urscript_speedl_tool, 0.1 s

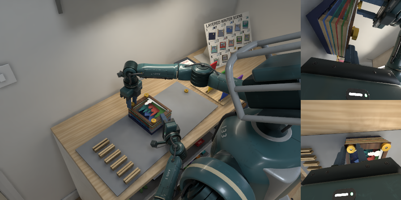R -68 794 805, 0 100 1, 57 0 82, 32. L 81 800 728, -28 5 96, -1 -100 5, 0. Base. Camera 1694, 2 69 72, 100 -3 0

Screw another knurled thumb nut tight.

speedl(in_tool([0.000, 0.000, 0.000, 0.00, 0.00, 0.00]), a=5) # right
rq_move(204) # right
speedl(in_tool([0.000, 0.000, 0.000, 0.00, 0.00, 0.00]), a=5) # left
rq_move(254) # left
set_base([0.000, 0.000, 0.00])
